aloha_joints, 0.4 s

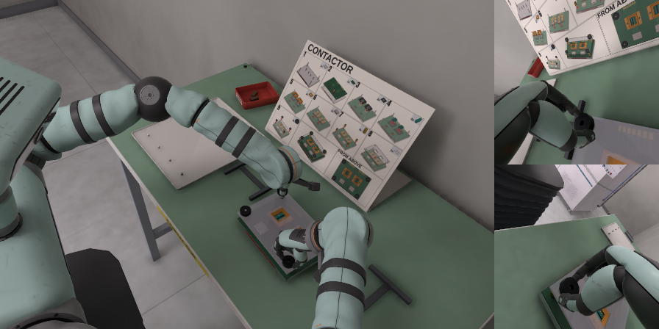R joints 81 59 -65 86 150 -91 -46, 512 -154 921, 0 1 -100, -38 93 1, 12, tips 13 22 104, 12 56 105, 5 38 52. L joints 119 16 -114 61 123 -98 149, 616 22 920, 0 0 -100, -59 -81 0, 12, tips 13 -21 104, 13 -54 106, 6 -38 52. Torso joints 196. Base. Camera 211 -488 1647, 36 61 -70, 86 -51 0
[2.084, 0.278, -1.988, 1.057, 2.149, -1.702, 2.608, 0.15, 0.013, -0.021, 0.104, 0.013, -0.054, 0.106, 0.006, -0.038, 0.052, 1.421, 1.031, -1.131, 1.500, 2.613, -1.593, -0.801, 0.14, 0.013, 0.022, 0.104, 0.012, 0.056, 0.105, 0.005, 0.038, 0.052, 0.196, 0.000, 0.000, 0.000]

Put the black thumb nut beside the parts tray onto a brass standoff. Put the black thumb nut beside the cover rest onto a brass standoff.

[2.058, 0.457, -1.904, 1.326, 1.797, -1.438, 2.273, 0.00, 0.014, -0.035, 0.100, 0.015, -0.040, 0.101, 0.006, -0.038, 0.053, 1.386, 1.164, -1.146, 1.718, 2.317, -1.203, -0.446, 0.00, 0.014, 0.036, 0.101, 0.015, 0.042, 0.101, 0.005, 0.038, 0.052, 0.196, 0.000, 0.000, 0.000]
